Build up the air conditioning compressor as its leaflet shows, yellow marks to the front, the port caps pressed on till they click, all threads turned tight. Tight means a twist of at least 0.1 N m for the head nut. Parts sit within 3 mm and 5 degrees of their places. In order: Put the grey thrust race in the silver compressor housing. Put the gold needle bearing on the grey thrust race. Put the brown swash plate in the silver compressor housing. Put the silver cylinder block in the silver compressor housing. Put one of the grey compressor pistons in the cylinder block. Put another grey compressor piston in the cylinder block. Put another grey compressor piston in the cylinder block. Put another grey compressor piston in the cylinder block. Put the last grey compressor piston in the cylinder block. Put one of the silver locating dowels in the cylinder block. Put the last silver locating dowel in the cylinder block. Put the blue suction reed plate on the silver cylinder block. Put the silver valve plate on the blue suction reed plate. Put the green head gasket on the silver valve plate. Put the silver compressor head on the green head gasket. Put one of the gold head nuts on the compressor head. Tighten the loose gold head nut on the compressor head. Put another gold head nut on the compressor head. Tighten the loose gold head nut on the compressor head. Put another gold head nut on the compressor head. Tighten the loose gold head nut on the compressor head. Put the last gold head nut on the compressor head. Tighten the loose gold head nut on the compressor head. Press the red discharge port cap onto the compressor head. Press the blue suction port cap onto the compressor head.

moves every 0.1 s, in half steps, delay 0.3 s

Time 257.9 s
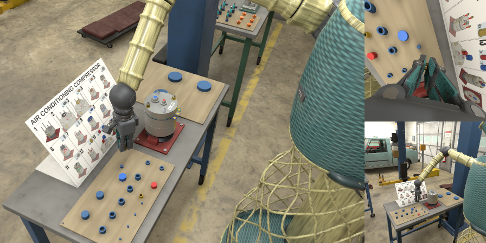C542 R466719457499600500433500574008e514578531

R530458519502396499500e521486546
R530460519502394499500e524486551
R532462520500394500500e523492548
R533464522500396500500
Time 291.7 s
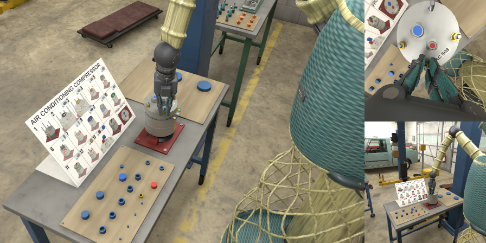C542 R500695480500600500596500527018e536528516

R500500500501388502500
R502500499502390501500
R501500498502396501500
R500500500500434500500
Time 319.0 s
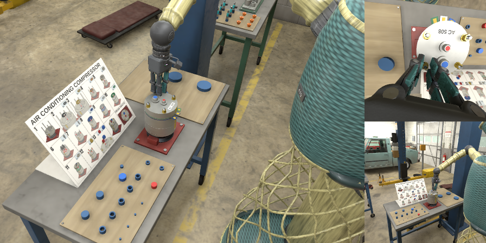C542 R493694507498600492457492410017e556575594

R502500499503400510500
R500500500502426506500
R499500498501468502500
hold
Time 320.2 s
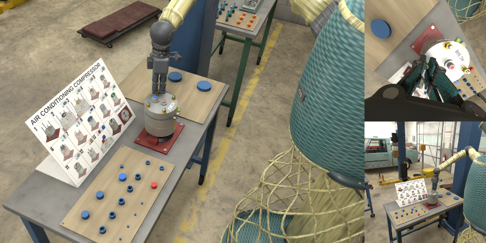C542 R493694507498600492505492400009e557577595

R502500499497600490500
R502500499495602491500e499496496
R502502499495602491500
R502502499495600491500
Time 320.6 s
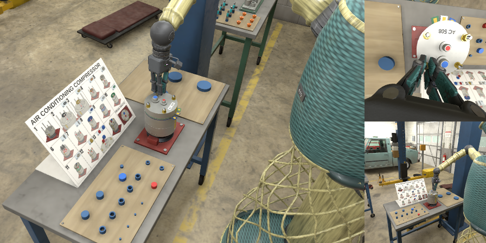C542 R493694507498600492433493426008e556574594

R502502499497602490500
R502502499497602488500
R502502499497600488500e483446461
R502502499497602490500e477418440
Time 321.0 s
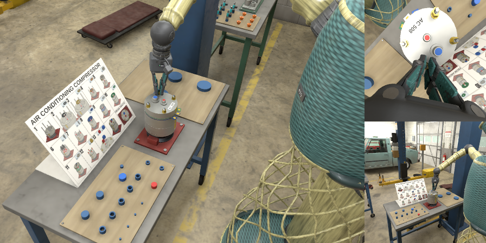C542 R493694507497600492400497494008e556572593

R502502499499602490500
R502502499499602490500
R502502501497600490500e490468472
R502502501495602491500
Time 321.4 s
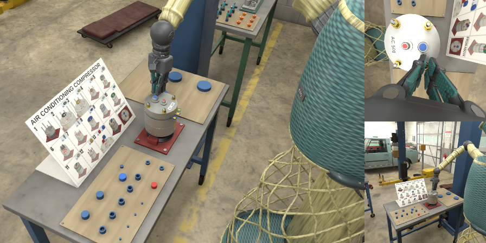C542 R493694507497600491425504566008e553562586

R502502501497602490500
R502502499497604488500
R502502499497606488500
R502502499497606490500
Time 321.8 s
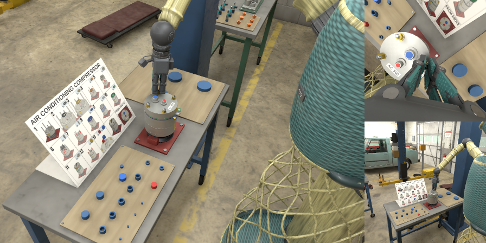C542 R493694507497600492503508600008e551553577

R502502499497608490500e486458448
R502500499497608488500
R502500499497610488500e485456436
R502500499497614488500
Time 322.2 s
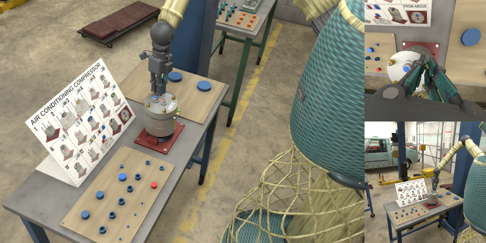C542 R493694507497600492568508573008e549547571

R502500499497604490500
R502500499498560494500
R502500499499520498500
hold
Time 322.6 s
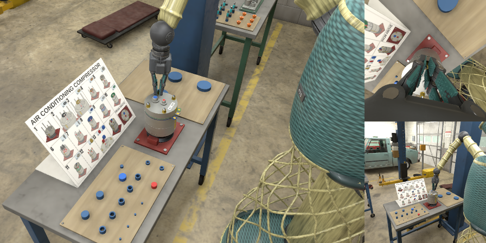C542 R493694507498600491599501488008e545536554

hold
R502500499503452503510
R502500499504404507509
R504500499502386508500e517546576
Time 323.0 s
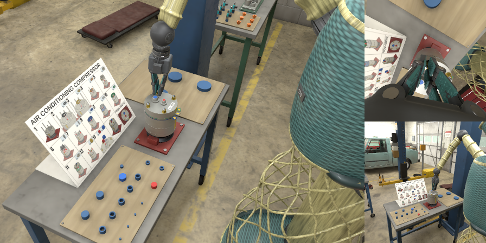C542 R493694507497600492598501479008e544535552

R502500499503386510500
R499500498503390510500
R499500496503392510500
R499500498503392510500
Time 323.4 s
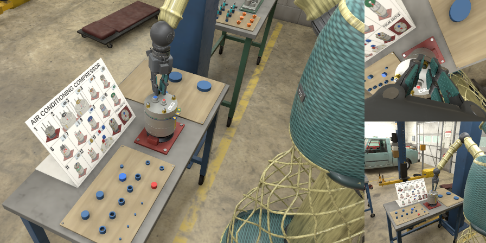C542 R493694508498600492589505546017e547541562

R501500502503392510500
R501500502503396510500
R502500499503398510500
R501500496503398510500
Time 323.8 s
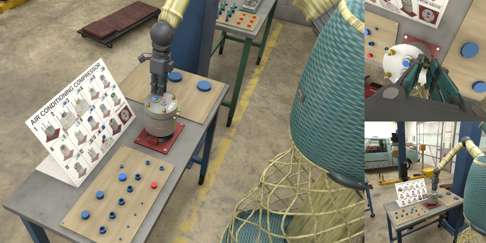C542 R493694507498600492515508599017e550553577

R499498498503398510500
R500500500504398507500
R500500500504398507500
R499500498503398510500e504516514
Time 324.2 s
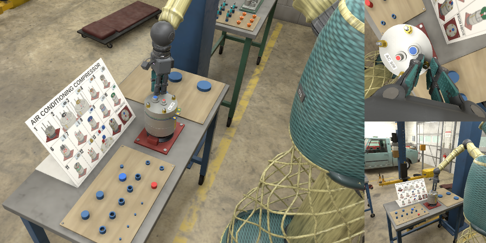C542 R493694507498600492440505580017e553560584

R501500498503398510500
R501500498503398510500e509534525
R500500500503398510500
R501500502502398508500
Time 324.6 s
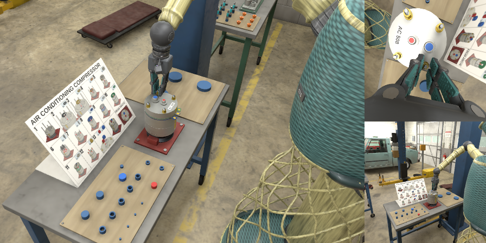C542 R493694507498600492403500524017e553563586

R499500498503398510500
R501500496505398509500
R501500498505400509500
R500500500503398510500
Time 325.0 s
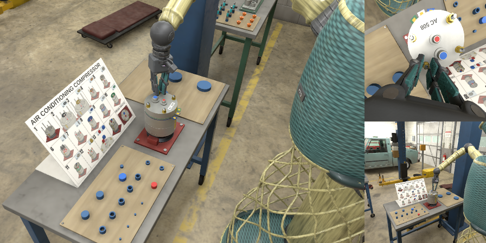C542 R493694508498600491415494448017e555569591

R500500500503398510500
R500498500503398510500
R501498498504410507500
R501500498503450503500
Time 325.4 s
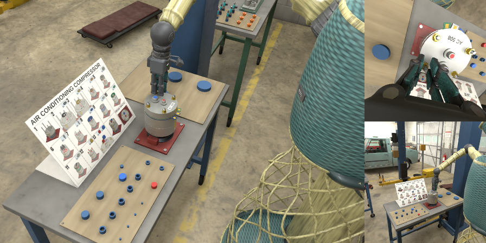C542 R493694507498600492477491403017e556572592

hold
hold
R500500500499542496483
R502498499498584492500
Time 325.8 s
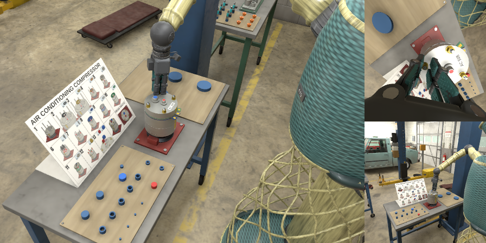C542 R493694507498600492528493404017e556573593

R501498498498598492500e499494496
R504498499497598490500
R504498499495598491500
R504498499495598491500
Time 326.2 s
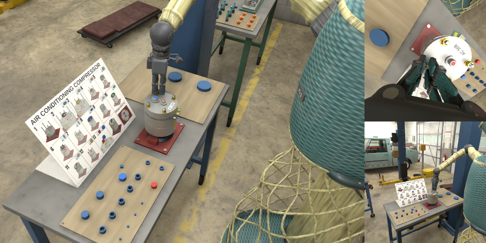C542 R493695507498600492478492403009e555572592

R504498499497598490500
R504498499497598490500e493474483
R504498499497600490500e489452468
R504498499497600490500
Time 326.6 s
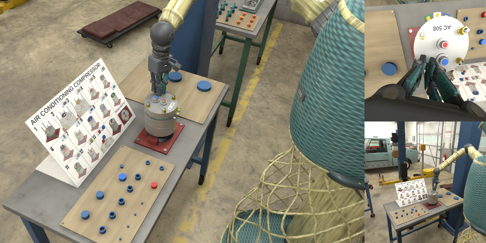C542 R493695507498600492423493436008e555570591

R504498499497602490500
R504498499495604491500e494472479
R504498499495602491500
R502498499497602490500
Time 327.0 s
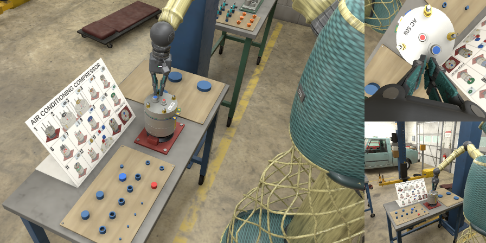C542 R493695507498600492402499518008e553562585

R502498499497604488500
R502498499497604488500
R502498499497602490500
R502498499497602490500
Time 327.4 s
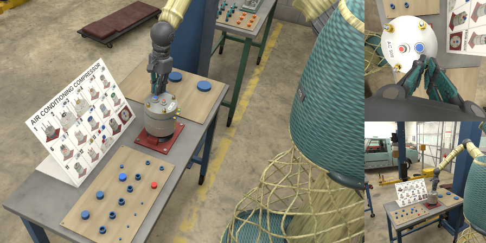C542 R493695507498600492443505582008e551556580

R502498499497604490500e488462458
R502498499497606490500
R502498499497610490500
R502498499497612488500e485456438
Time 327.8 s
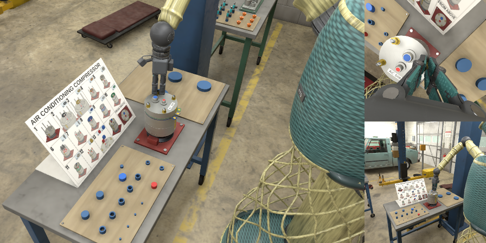C542 R493695507498600492509508599008e549551575

R502498499495612489500
R500498500497612490500
R500498500497614490500
R499498498497608490500
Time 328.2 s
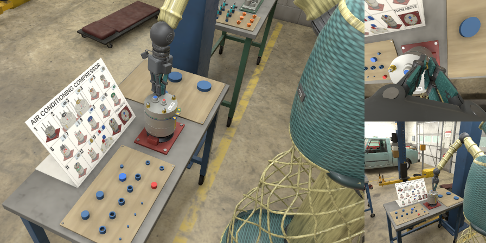C542 R493695507498600491587506550008e546539559

R500498500500570494500
R500498500501524498500
hold
hold
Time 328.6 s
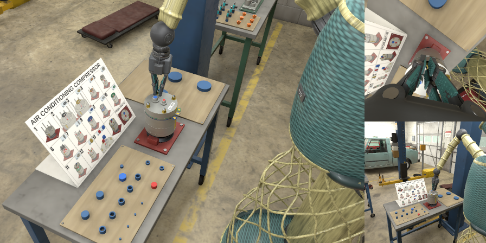C542 R493695507498600491598501482008e543533547

R500498500500500500500
R500498500500494500510
R500498500501458504509
R502498499502414508500
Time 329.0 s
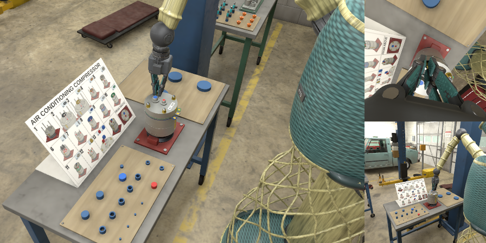C542 R493695507498600492597500477008e542532544

R502500499503394510500e514536573
R502500499503390510500
R501500498505390509500
R499500498505390509500e515544562
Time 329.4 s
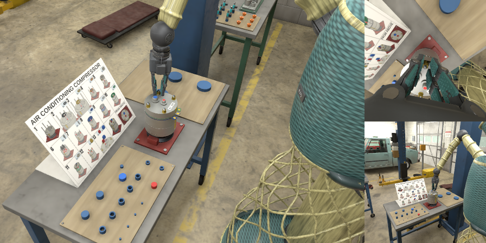C542 R493694507498600492598504521017e544535551

R500500500503392510500
R502500499503394510500
R502500499503396510500
R499500498502396508500e510534537
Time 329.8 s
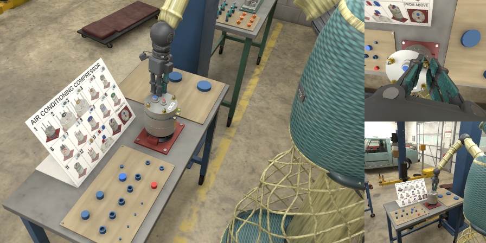C542 R493695507498600492548508587017e547544566

R499500498503394510500
R501500498503396510500
R502500499503396510500
R501500502505398509500
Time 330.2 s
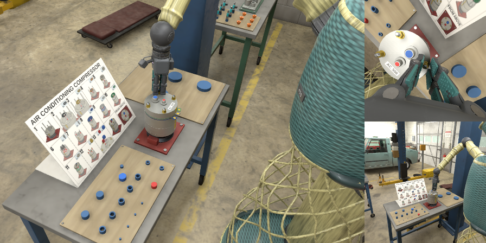C542 R493695507498600492470507595017e550553577

R500500500505398509500
R499500496502400508500
R501500498502400508500
R502500499503402510500
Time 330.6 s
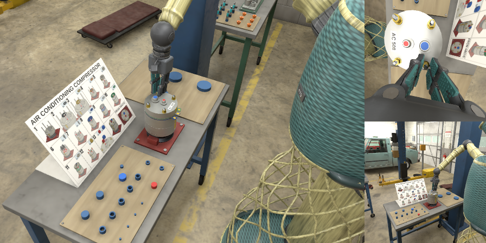C542 R493695508498600492407501536017e553561584

R502500499503400510500
R499498498503398510500
R500500500505400509500
R502500499505402509500
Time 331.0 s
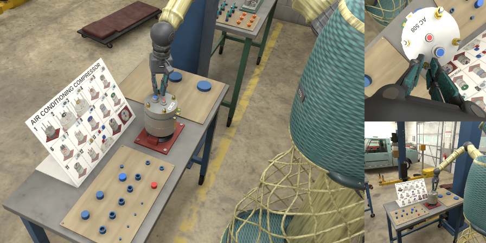C542 R493695508498600492405496471017e554565587

R501500498502398508500
R499500498502400508500
R500500500503400510500
R502500499502420508500
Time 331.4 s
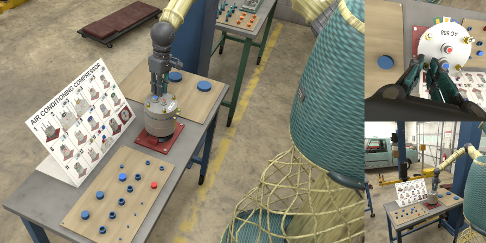C542 R493695507498600492453492412017e555568590

R501498498501460504500
R499498498
R499498498500498500500
hold
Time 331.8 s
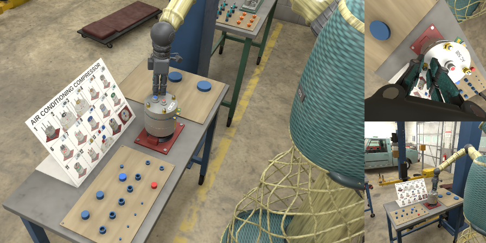C542 R494695508498600491517492402017e556572592

hold
R500500500499544496483e488456470
R502500499498588492500
R501498496498600492500
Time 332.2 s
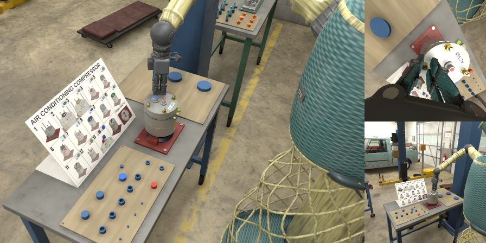C542 R493695507498600491518492402017e556572592

R506498498497602490500
R504498501497602490500e493476481
R504498501497602488500
R504498499497602488500
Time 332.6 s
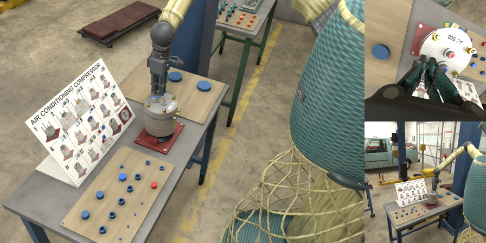C542 R493695507497600492458491410008e554564587

R504498499497602490500e494470479
R504498499495602491500
R504498499497602490500
R504498499497606490500e491466467
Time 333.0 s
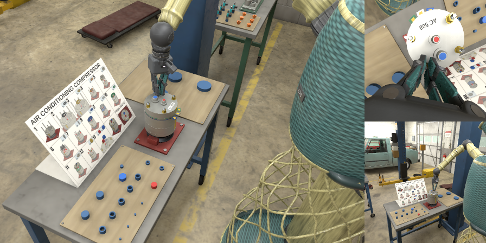C542 R493695507498600492406495466008e552559583

R504498499497608490500
R504498499497606488500e490464461
R504498499495606489500
R504498499497610488500
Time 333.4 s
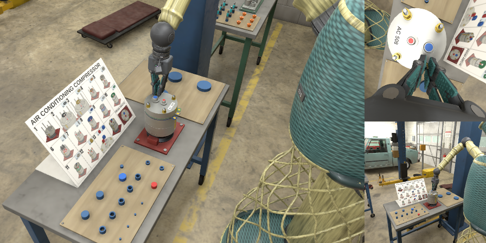C542 R493695507497600492410501544008e550553577

R504498499497606490500
R502498499497598490500
R502498499497590490500
R502498499497594490500
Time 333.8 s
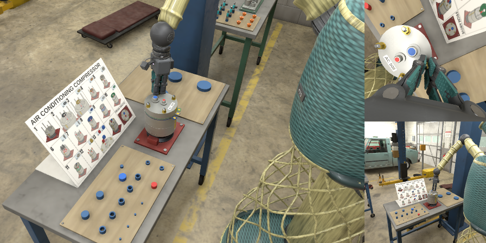C542 R493695507498600491471508595008e547545567

R502498499497608490500
R502498499497616488500
R502498499497616488500
R502498499497616490500
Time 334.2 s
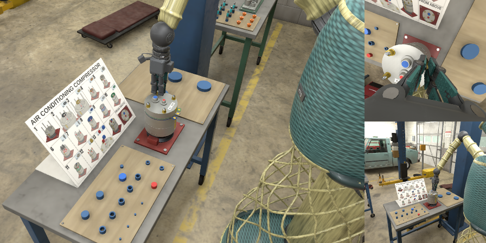C542 R493695507498600491543509590008e545537556

R502498499497616490500
R500498500497596490500
R500498500498566494500e496494478
R500498500499546496500e501500502
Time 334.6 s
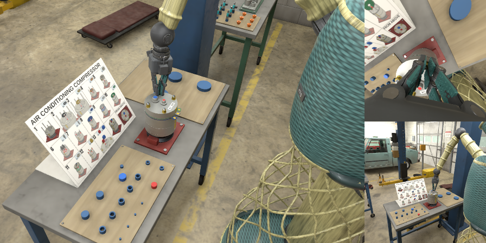C542 R493695507497600491598504522008e542530540

R500498500499542496500e504504514
R500498500499530496500
hold
R500498500500504500500
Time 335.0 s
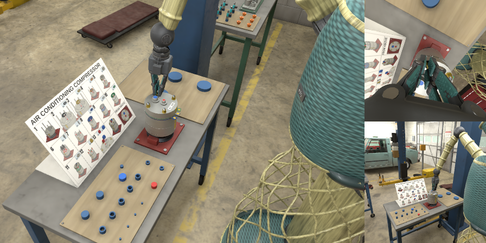C542 R493695507498600492596500473008e540529533

hold
R500498500500500500510
hold
hold
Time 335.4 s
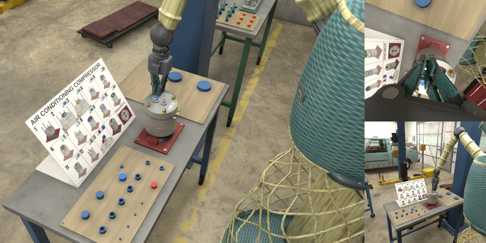C542 R493695507498600492593499463008e541529534

hold
hold
hold
R502500499500500500482
hold
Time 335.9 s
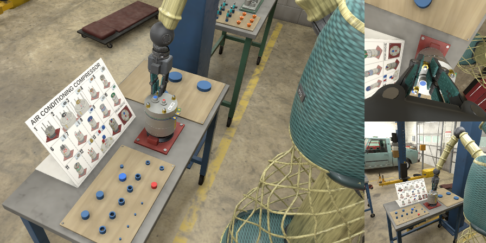C542 R493695507498600492593499463018e541529535

hold
hold
hold
hold
R502500499499518498500e500502508
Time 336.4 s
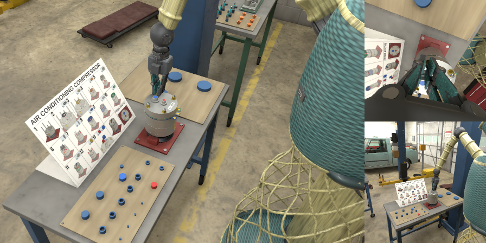C542 R493695507498600492593499463008e541529535

R502500499499534498500
R502500499497540497500
R502500499499542496500
R502500499499542496500
R502500499499538496500
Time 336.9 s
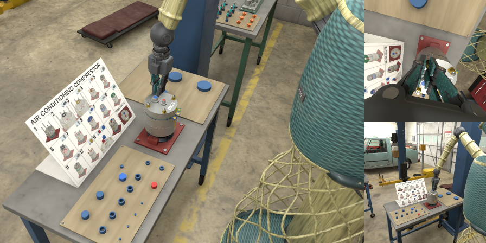C542 R493695507498600492588498453008e541529534

R502500499499524496500
hold
R500500500500502500500
hold
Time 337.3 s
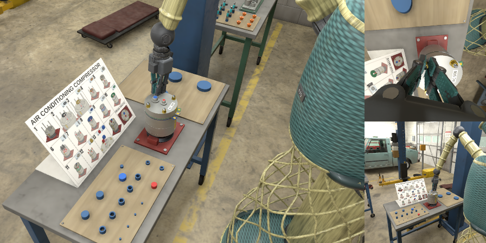C542 R493695507498600492569495427009e540528530

R502500499500498500511
hold
hold
hold
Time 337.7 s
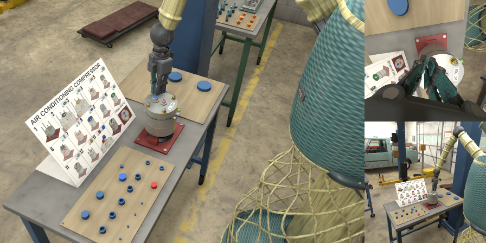C542 R493695507498600492567495426007e540527529

R500498500
hold
hold
hold
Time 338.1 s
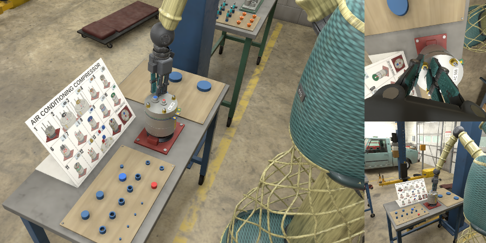C542 R494695507498600492567495426018e540528529

R499500498500500500482
hold
hold
hold
hold
